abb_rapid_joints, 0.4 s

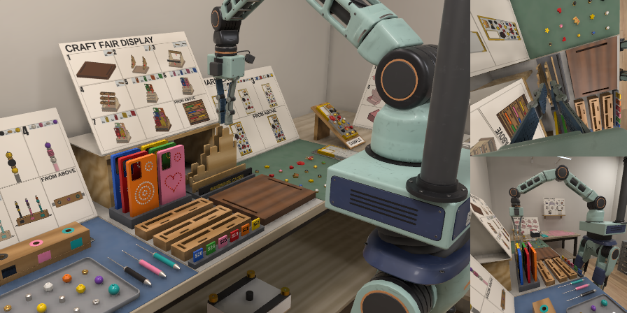R joints 8 52 -11 66 11 63 70, 640 -143 195, 0 2 -100, -100 0 0, 12. Torso joints 440. Base. Camera -320 854 575, 64 -69 -34, -73 -68 0
MoveAbsJ [8.0,52.1,-10.6,66.4,10.7,62.8,70.4], vmax, fine, tool0;
g_MoveTo 12.0;
Set_torso [439.9];
Set_base [0.0,0.0,0.0];

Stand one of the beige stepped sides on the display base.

MoveAbsJ [6.9,50.9,-11.2,68.9,10.1,60.8,70.9], vmax, fine, tool0;
Set_base [0.0,-0.2,0.0];
